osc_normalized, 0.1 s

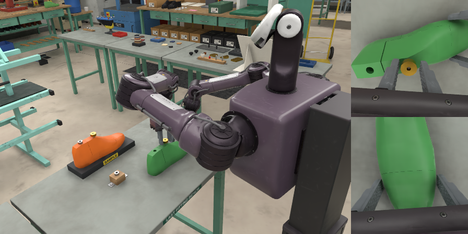R 564 -54 23, -12 49 -86, 97 23 0, 88. L 536 51 117, 0 0 -100, -5 -100 0, 33. Base. Camera -341 675 820, 69 -54 -48, -64 -77 -5

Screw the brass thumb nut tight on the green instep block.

[0.000, 0.000, 0.000, 0.000, 0.000, 0.000, -0.53, 0.000, 0.000, 0.000, -0.005, -0.003, 0.001, 0.39, 0.000, 0.000, 0.000]
